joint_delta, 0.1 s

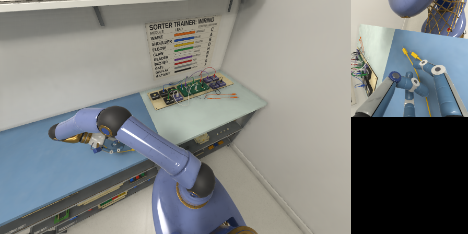R joints -37 52 18 70 -29 106 -15, 401 251 72, -21 -71 -68, 19 65 -74, 26, tips 0 28 102, 15 9 147, -15 8 146. Torso joints 455. Base. Camera 9 118 654, 57 -28 -77, -44 -90 0

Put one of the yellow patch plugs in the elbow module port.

R489508501523500481517500t500500500i500500500m501500499 B500500500
